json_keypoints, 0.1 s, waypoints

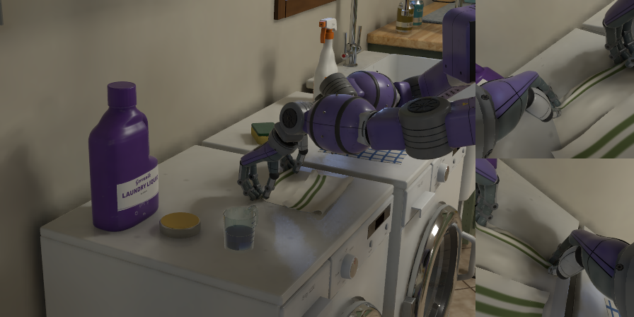R 422 -408 866, -1 2 -100, 72 -69 -2, 5, tips 15 38 125, 21 60 127, 4 55 126, -12 55 122. L 538 -279 864, -5 -2 -100, -70 72 2, 3, tips 14 -37 124, 21 -55 125, 4 -55 124, -13 -55 122. Camera 1045 1272 1545, -26 -90 -35, -96 27 1
{"right": {"points": [422.9, -410.0, 986.1, 413.3, -399.2, 866.3, 431.0, -416.2, 865.9], "thumb": [14.9, 37.5, 124.5], "index": [20.9, 59.5, 127.1], "middle": [4.2, 54.7, 125.8], "ring": [-12.3, 55.3, 121.6]}, "left": {"points": [544.5, -276.7, 984.2, 530.5, -271.0, 864.6, 546.3, -287.3, 864.1], "thumb": [14.4, -37.0, 124.0], "index": [20.7, -54.6, 124.7], "middle": [4.3, -54.8, 124.1], "ring": [-12.5, -55.4, 121.7]}}

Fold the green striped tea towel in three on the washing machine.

{"right": {"points": [422.5, -407.9, 977.8, 412.0, -397.6, 858.2, 426.5, -411.4, 857.5], "thumb": [14.8, 40.7, 124.4], "index": [20.8, 50.5, 125.1], "middle": [4.2, 50.6, 125.2], "ring": [-12.3, 51.9, 121.6]}, "left": {"points": [543.4, -275.2, 976.2, 529.3, -269.5, 856.8, 543.3, -283.9, 856.1], "thumb": [15.4, -39.2, 124.0], "index": [20.8, -53.0, 124.8], "middle": [4.3, -53.2, 125.1], "ring": [-12.5, -51.9, 121.7]}}
